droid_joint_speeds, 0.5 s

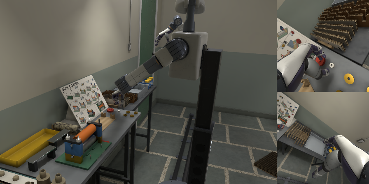R joints 2 69 52 131 86 -112 26, 340 -423 515, 0 0 -100, 100 0 0, 96, tips 15 -12 123, 21 106 124, 4 106 125, -13 107 122, -28 104 102. L joints 51 12 -86 78 20 -55 60, 551 -65 72, 1 0 -100, -92 39 -1, 36, tips 15 -21 124, 23 -72 125, 6 -72 125, -10 -40 66, -22 -39 59. Torso joints 904. Base. Camera -241 1412 701, 37 -88 -30, -91 -40 4

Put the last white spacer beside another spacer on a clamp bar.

[0.00, 0.00, 0.00, 0.00, 0.00, 0.00, -0.01, 0.00, 0.000, 0.000, 0.000, 0.000, 0.000, 0.000, 0.000, 0.000, 0.000, 0.000, 0.000, 0.000, 0.000, 0.000, 0.000, -0.09, -0.08, -0.02, -0.22, -0.09, 0.16, 0.01, 0.63, 0.000, 0.000, 0.000, 0.000, 0.000, 0.000, 0.000, 0.000, 0.000, 0.000, 0.000, 0.000, 0.000, 0.000, 0.000, 0.000, 0.000, 0.000, 0.000]
